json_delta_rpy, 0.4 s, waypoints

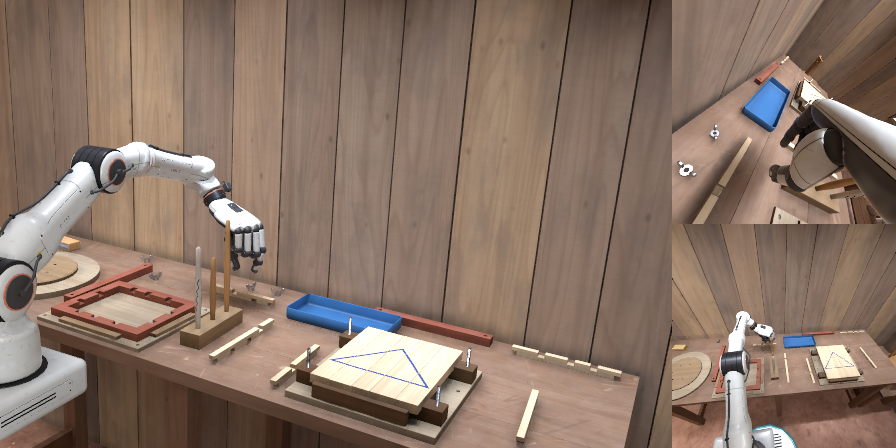R 776 -125 131, -5 -10 -99, -4 -99 10, 23, tips 21 36 177, 22 97 178, 9 62 106, -14 57 93, -31 55 84. Base. Camera -838 -1119 790, 88 39 -27, 42 -90 6

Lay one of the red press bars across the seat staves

{"arm": {"position": {"x": -12.6, "y": 146.8, "z": -14.0}, "rotation": {"roll": 2.4, "pitch": -6.4, "yaw": 0.6}, "grip": 0.16, "thumb": {"thumb_x": -0.1, "thumb_y": 0.0, "thumb_z": 0.0}, "index": {"index_x": -0.2, "index_y": 0.2, "index_z": 0.0}, "middle": {"middle_x": -0.1, "middle_y": -0.5, "middle_z": 0.1}, "ring": {"ring_x": -0.1, "ring_y": 0.0, "ring_z": 0.1}, "little": {"little_x": 0.3, "little_y": 0.1, "little_z": 0.0}}}
